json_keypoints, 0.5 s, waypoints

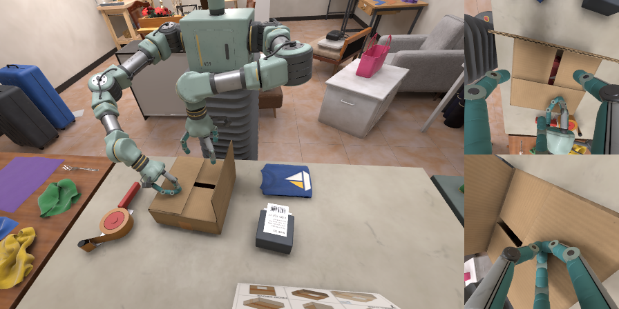R 576 -56 923, 1 65 -76, -1 -76 -65, 0, tips 0 -5 146, 5 4 146, -5 4 146. L 481 48 1057, 0 0 -100, 73 68 0, 110, tips 0 63 147, 55 -31 147, -55 -32 147. Base. Camera 965 300 1561, -67 -21 -71, -23 97 -7
{"right": {"points": [575.7, -133.7, 1014.9, 576.5, -48.6, 929.7, 576.3, -63.8, 916.8], "thumb": [0.0, -4.6, 146.5], "index": [4.9, 3.6, 146.5], "middle": [-5.3, 3.7, 146.2]}, "left": {"points": [480.7, 48.1, 1176.7, 528.6, 92.7, 1056.9, 433.5, 3.6, 1056.5], "thumb": [0.0, 62.9, 146.6], "index": [54.8, -31.5, 146.8], "middle": [-54.9, -31.6, 146.5]}, "base": [0.0, 0.0, 0.000]}

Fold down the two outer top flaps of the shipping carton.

{"right": {"points": [575.8, -135.0, 1012.7, 576.6, -35.0, 939.9, 576.2, -80.8, 901.5], "thumb": [0.0, 22.5, 126.6], "index": [-27.2, -15.9, 115.9], "middle": [26.0, -14.9, 116.7]}, "left": {"points": [469.2, 65.2, 1182.5, 495.4, 125.0, 1062.5, 442.7, 5.6, 1062.5], "thumb": [0.0, 62.8, 146.7], "index": [54.4, -32.1, 146.6], "middle": [-54.7, -31.7, 146.6]}, "base": [0.1, -0.1, 0.000]}
